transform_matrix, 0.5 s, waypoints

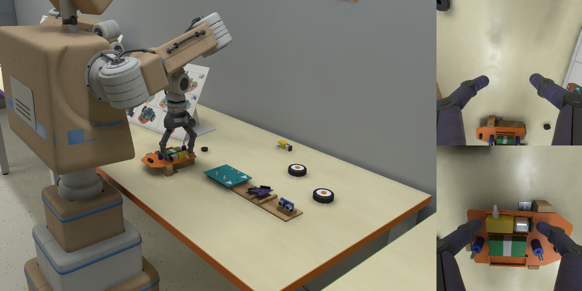R 322 -39 60, 2 0 -100, -100 0 -2, 74, tips 0 -46 146, 0 45 147. L 298 304 106, 3 -14 -99, 98 17 0, 55, tips 0 36 146, 0 -36 147. Base. Camera -376 -1108 613, 58 72 -38, 78 -62 1
right matrix: -0.001 -1.000 0.017 0.322 -1.000 0.001 -0.003 -0.039 0.003 -0.017 -1.000 0.060; gripper: 0.074; thumb: 0.000 -0.046 0.146; index: 0.000 0.045 0.147
left matrix: -0.172 0.985 0.025 0.298 0.975 0.174 -0.141 0.304 -0.144 0.000 -0.990 0.106; gripper: 0.055; thumb: 0.000 0.036 0.146; index: 0.000 -0.036 0.147
base: 0.000 0.000 0.000

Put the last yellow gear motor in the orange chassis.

right matrix: -0.073 -0.997 0.015 0.312 -0.996 0.074 0.052 -0.116 -0.053 -0.011 -0.999 0.090; gripper: 0.075; thumb: 0.000 -0.047 0.146
left matrix: -0.172 0.985 0.026 0.298 0.975 0.174 -0.141 0.304 -0.144 0.001 -0.990 0.106; gripper: 0.056
